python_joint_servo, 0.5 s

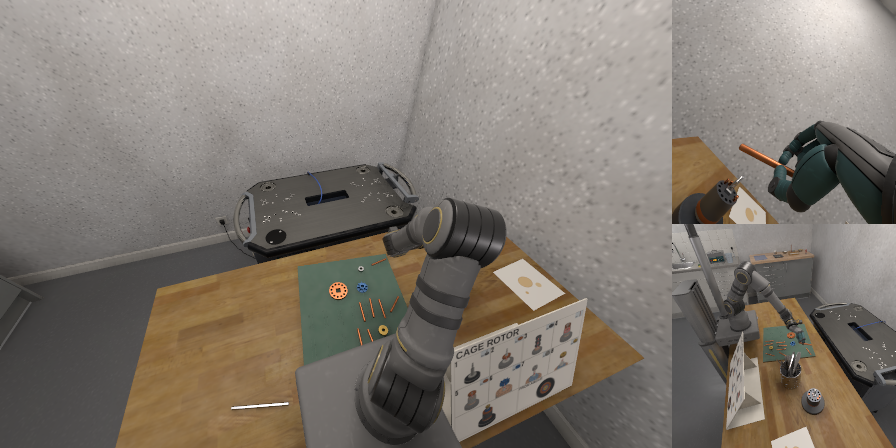R joints 47 30 22 123 60 -73 -31, 396 -354 263, 8 -69 -72, 8 -72 69, 0, tips 15 31 90, 16 47 92, 5 38 53. Torso joints 593. Base. Camera 17 134 818, 67 -21 -71, -30 -95 0
arm.servo_j([0.819, 0.518, 0.375, 2.140, 1.040, -1.279, -0.539])
arm.gripper.move(0.000)
arm.move_thumb(0.015, 0.031, 0.090)
arm.move_index(0.016, 0.047, 0.092)
arm.move_middle(0.005, 0.038, 0.053)
torso.move(0.593)
base.move(0.000, 0.000, 0.000)

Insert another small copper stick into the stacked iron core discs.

arm.servo_j([0.926, 0.452, 0.261, 2.250, 0.506, -1.152, -0.608])
arm.move_thumb(0.015, 0.035, 0.088)
arm.move_index(0.017, 0.042, 0.089)
